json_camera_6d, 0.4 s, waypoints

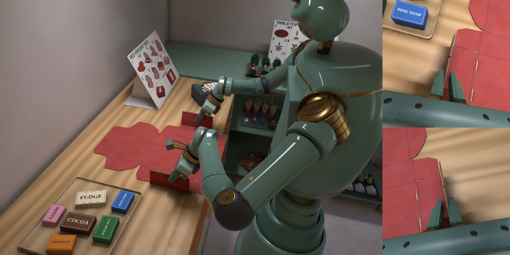R 30 -38 1367, -52 63 58, 25 -54 81, 12. L -64 172 1050, -52 63 57, 23 -54 81, 12. Base. Camera 1597, 5 -82 -56
{"right": {"position": [0.030, -0.038, 1.367], "rotation": [-0.815, -0.566, -0.126, 0.247, -0.536, 0.808], "gripper": 0.012}, "left": {"position": [-0.064, 0.172, 1.050], "rotation": [-0.822, -0.554, -0.131, 0.235, -0.540, 0.808], "gripper": 0.012}, "base": [0.000, 0.000, 0.000]}

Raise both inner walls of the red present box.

{"right": {"position": [0.033, -0.034, 1.368], "rotation": [-0.484, -0.789, -0.377, 0.252, -0.539, 0.804], "gripper": 0.011}, "left": {"position": [-0.060, 0.177, 1.052], "rotation": [-0.495, -0.781, -0.382, 0.238, -0.544, 0.805], "gripper": 0.011}, "base": [0.000, 0.000, 0.000]}
